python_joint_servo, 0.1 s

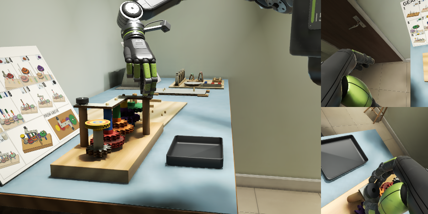R joints -49 109 28 100 140 -57 -88, 387 -344 972, 0 -1 -100, 4 100 -1, 32, tips 15 23 124, 23 70 125, 7 70 125, -10 39 64, -21 39 59. L joints 108 6 -63 95 71 -115 81, 424 -45 1273, 0 0 -100, -100 0 0, 96, tips 15 12 123, 21 -106 124, 4 -106 125, -13 -107 122, -28 -104 102. Torso joints 473. Base. Camera 665 493 1108, -35 -91 -20, -93 36 0
right.servo_j([-0.862, 1.901, 0.481, 1.738, 2.442, -1.001, -1.544])
right.gripper.move(0.032)
right.move_thumb(0.015, 0.023, 0.124)
right.move_index(0.023, 0.070, 0.125)
right.move_middle(0.007, 0.070, 0.125)
right.move_ring(-0.010, 0.039, 0.064)
right.move_little(-0.021, 0.039, 0.059)
left.servo_j([1.881, 0.101, -1.099, 1.664, 1.245, -2.013, 1.409])
left.gripper.move(0.096)
left.move_thumb(0.015, 0.012, 0.123)
left.move_index(0.021, -0.106, 0.124)
left.move_middle(0.004, -0.106, 0.125)
left.move_ring(-0.013, -0.107, 0.122)
left.move_little(-0.028, -0.104, 0.102)
torso.move(0.473)
base.move(0.000, 0.000, 0.000)

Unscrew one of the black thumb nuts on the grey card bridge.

right.servo_j([-0.646, 1.767, 0.319, 1.885, 2.224, -0.805, -1.095])
right.move_ring(-0.010, 0.040, 0.065)
right.move_little(-0.021, 0.040, 0.059)
left.servo_j([1.881, 0.101, -1.100, 1.663, 1.244, -2.012, 1.407])
